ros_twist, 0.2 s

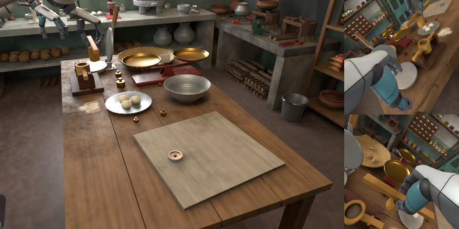R 694 -289 1042, -1 0 -100, 73 -68 0, 17, tips 22 40 153, 30 77 154, 6 78 154. L 825 98 1002, 0 0 -100, -31 95 0, 90, tips 21 -3 153, 30 -113 155, 6 -113 155. Base. Camera -286 -1153 1397, 78 35 -52, 41 -91 0

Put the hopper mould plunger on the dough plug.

right_twist: {linear: {x: 0.047, y: 0.210, z: -0.006}, angular: {x: 0.01, y: -0.04, z: -0.05}}
right_gripper: {position: 0.002}
right_thumb: {thumb_x: 0.000, thumb_y: 0.000, thumb_z: 0.000}
right_index: {index_x: 0.000, index_y: 0.000, index_z: 0.000}
right_middle: {middle_x: 0.000, middle_y: 0.000, middle_z: 0.000}
left_twist: {linear: {x: 0.000, y: 0.000, z: 0.000}, angular: {x: 0.00, y: 0.00, z: 0.00}}
left_gripper: {position: 0.090}
left_thumb: {thumb_x: 0.000, thumb_y: 0.000, thumb_z: 0.000}
left_index: {index_x: 0.000, index_y: 0.000, index_z: 0.000}
left_middle: {middle_x: 0.000, middle_y: 0.000, middle_z: 0.000}
cmd_vel: {linear: {x: 0.000, y: 0.000}, angular: {z: 0.00}}
